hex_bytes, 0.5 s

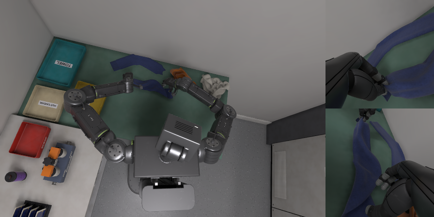R 154 1145 510, -5 100 -8, -68 2 73, 40, tips 13 13 104, 18 66 106, 3 65 105, -10 66 102, -23 68 92. L -88 1140 550, 0 100 9, 7 9 -99, 0, tips 10 -33 104, 18 -41 105, 4 -43 106, -11 -38 103, -23 -40 91. Base. Camera 1213, 10 95 30, 99 -11 0

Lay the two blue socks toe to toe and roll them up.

8388807CA7ED76D7F08168008008008008008008008008008008008008008008007F98047FD800800800FFF800800800800800800800800800800800800800800800800800800
